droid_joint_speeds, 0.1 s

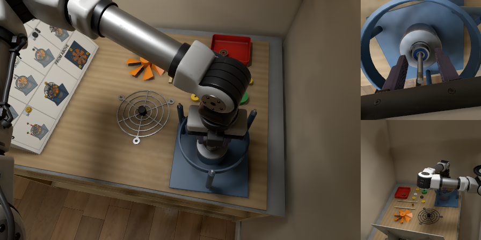R joints -10 102 99 129 87 75 -111, 466 -297 106, 0 0 -100, -11 -99 0, 47. Torso joints 669. Base. Camera 274 -255 605, 44 7 -90, 2 -100 -6

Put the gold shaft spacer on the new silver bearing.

[-0.24, 0.22, -0.56, -0.09, -0.53, 0.32, 0.30, 0.69, -0.008, 0.000, 0.000, 0.00]
